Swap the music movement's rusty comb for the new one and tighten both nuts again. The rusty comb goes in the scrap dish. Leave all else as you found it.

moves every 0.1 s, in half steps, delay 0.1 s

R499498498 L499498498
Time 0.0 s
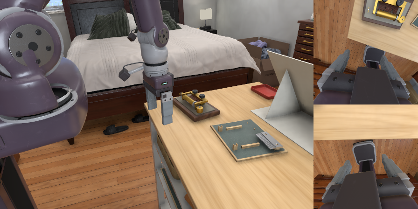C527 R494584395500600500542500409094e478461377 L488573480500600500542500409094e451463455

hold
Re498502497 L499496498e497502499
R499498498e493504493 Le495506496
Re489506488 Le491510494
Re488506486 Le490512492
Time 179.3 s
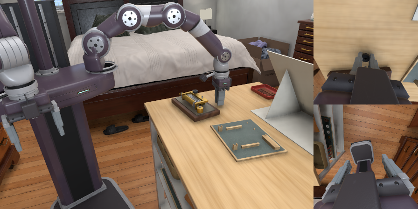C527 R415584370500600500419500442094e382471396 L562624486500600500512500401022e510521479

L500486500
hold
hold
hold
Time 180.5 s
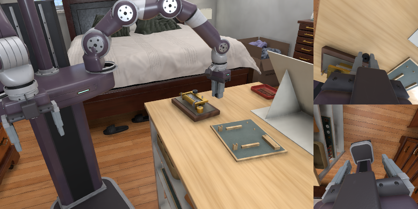C527 R415584370500600500419500442094e382471396 L559614484500600500564500423022e507512478

L479482494500426500500
L479482494500424500500
L480482492500422500500
L480482492500420500500
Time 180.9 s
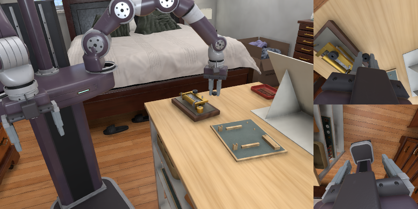C527 R415584370500600500419500442094e382471396 L555611483500600500594500467022e504507478

L477484491500420500500
L477484491500420500500
L478484493500420500500
L478484493500422500500
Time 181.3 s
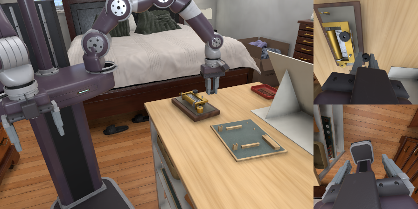C527 R415584370500600500419500442094e382471396 L551608481500600500597500524022e501503476

L478486493500424500500
L479486490500426500500
L479486490500430500500
L477488491500434500500
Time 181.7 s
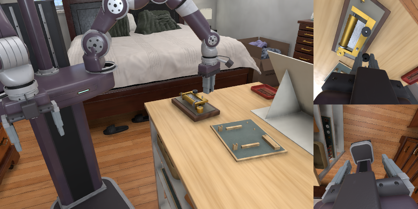C527 R415584370500600500419500442094e382471396 L547605479500600500566500575022e498498475

L476490492498438501500
L476492492498444501500
L477494491500450500500
L478500493500458500500
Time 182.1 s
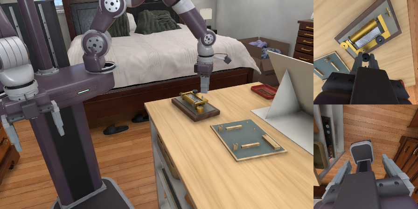C527 R415584370500600500419500442094e382471396 L542604477500600500530500596022e495495474

L484508494500472500500
L491514497500486500500
L497510499
L498506501
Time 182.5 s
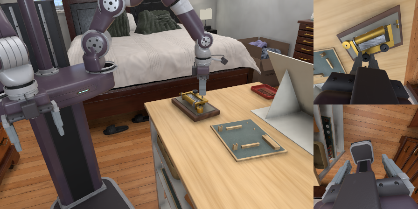C527 R415584370500600500419500442094e382471396 L541606477500600500516500599022e495496474

hold
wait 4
L497498499
L497500499
L497506499
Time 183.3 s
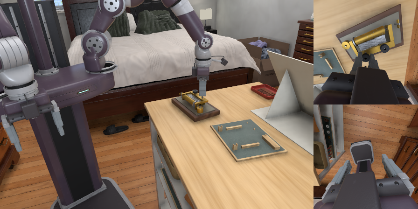C527 R415584370500600500419500442094e382471396 L541607477500600500517500599022e496496474

L498510501
L498512501
L497510499
hold
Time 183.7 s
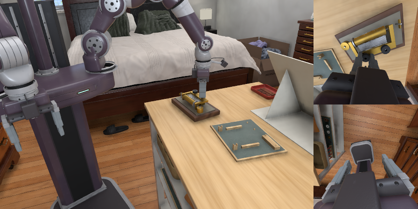C527 R415584370500600500419500442094e382471396 L541609477500600500517500599022e497498474

hold
hold
L496500501500546500500
L496500501500592500500
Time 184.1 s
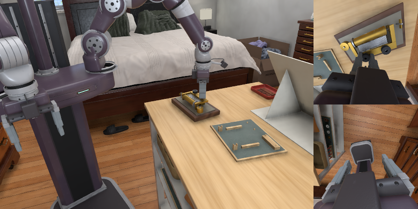C527 R415584370500600500419500442094e382471396 L541609477500600500519500598022e497498474

L496500501500614500500
L498500501500616500500
L497502502500616500500
L497502502500616500500
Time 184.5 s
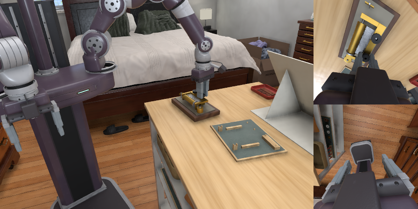C527 R415584370500600500419500442094e382471396 L541609477500600500584500554022e497498474

L497502502500616500500
L497502502500618500500
L497502502500618500500
L497502502500616500500
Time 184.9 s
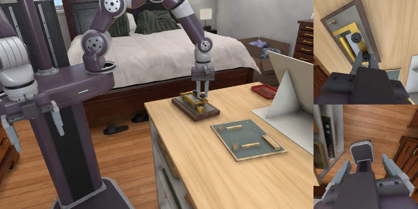C527 R415584370500600500419500442094e382471396 L540610477500600500593500464022e497498474

L497502502500616500500
L498502501500616500500
L498502501500616500500
L498502501500616500500
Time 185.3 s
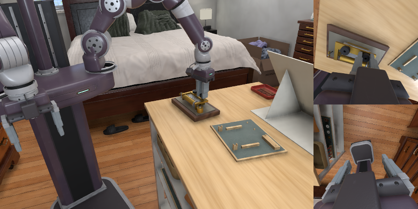C527 R415584370500600500419500442094e382471396 L540610477500600500546500411022e497498474

L498502501500616500500
L498502501500616500500
L498502501500616500500
L498502501500616500500
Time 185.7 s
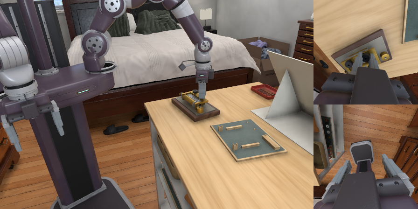C527 R415584370500600500419500442094e382471396 L540610477500600500456500410022e497498474

L498502501500618500500
L497502499500616500500
L497502499500616500500
L497500499500616500500
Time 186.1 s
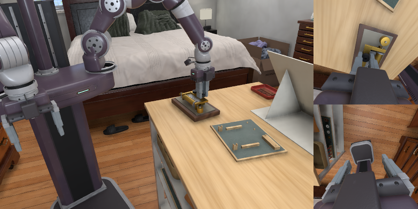C527 R415584370500600500419500442094e382471396 L540610477500600500404500472022e497498474

L497500499500616500500
L497498499500616500500
L497498499500618500500
L497498499500616500500
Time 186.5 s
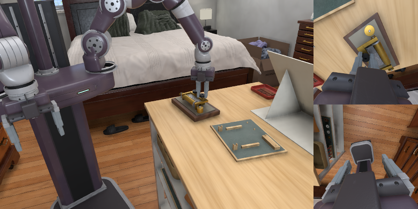C527 R415584370500600500419500442094e382471396 L541610477500600500415500553022e497498474

L497498499500616500500
L497496499500608500514
L497496499500570500510
hold
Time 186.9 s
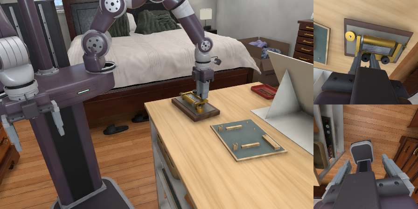C527 R415584370500600500419500442094e382471396 L541610477500600500467500594036e497498474

hold
hold
hold
L498498501500454500500
L497498499500408500500
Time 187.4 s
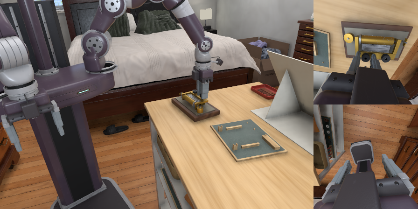C527 R415584370500600500419500442094e382471396 L541609477500600500461500592032e497498474

L497498499500386500500
L498498501500384500500
L498498501500384500500
L497498499500384500500
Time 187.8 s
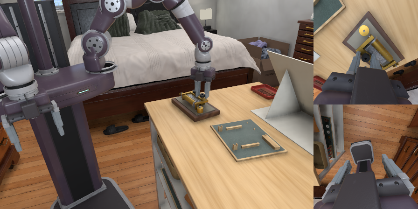C527 R415584370500600500419500442094e382471396 L541610477500600500410500543032e497498474

L497498499500384500500
L497498499500384500500
L498498501500386500500
L498498501500386500500
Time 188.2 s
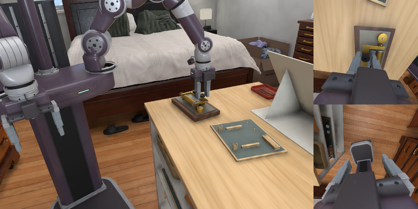C527 R415584370500600500419500442094e382471396 L541610477500600500408500462032e497498474

L498498501500384500500
L497498499500384500500
L497498499500384500500
L496498501500384500500
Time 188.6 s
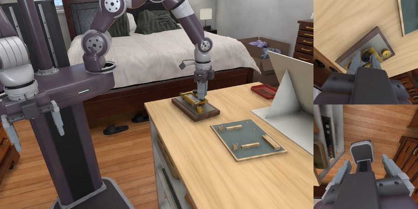C527 R415584370500600500419500442094e382471396 L541610477500600500466500406032e497498474

L496498501500384500500
L497498499500386500500
L497498499500386500500
L498498501500384500500
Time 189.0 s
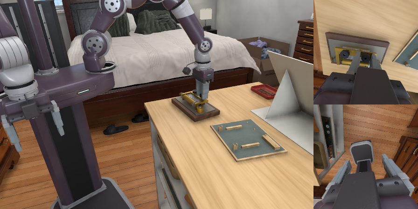C527 R415584370500600500419500442094e382471396 L540610477500600501555500417032e497498474

L498496501500384500500
L498496501499384498500
L498498501499384498500
L497498499500384500500
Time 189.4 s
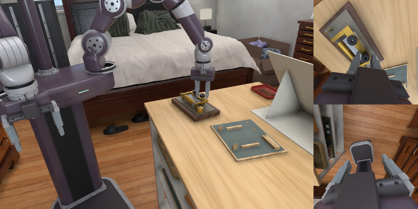C527 R415584370500600500419500442094e382471396 L541610477500600500597500475032e497498474

L497498499500384500500
L497498499500386500500
L498498501500386500500
L498496501500384500500
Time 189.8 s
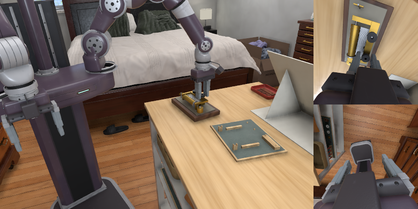C527 R415584370500600500419500442094e382471396 L540610477499600500577501563032e497498474

L497496499502384499500
L497498499502392499500
L497498499500432500500
L497498499500474500500
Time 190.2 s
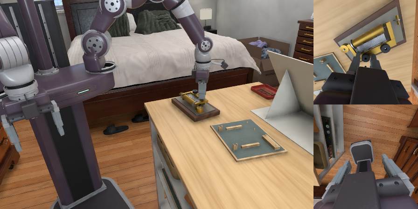C527 R415584370500600500419500442094e382471396 L540610477499600500517500598032e497498474

hold
L497498499500500500480
hold
hold
